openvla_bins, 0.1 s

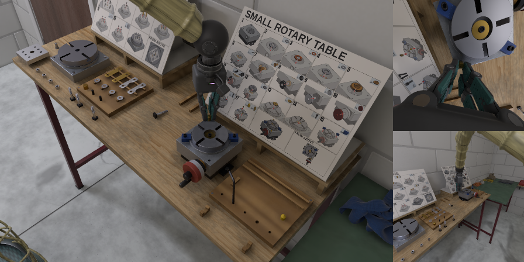R 33 -59 1019, 0 70 71, -98 13 -13, 12. Base. Camera 1650, 0 -70 -71

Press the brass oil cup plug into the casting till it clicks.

128 129 129 128 128 128 0 128 128 128
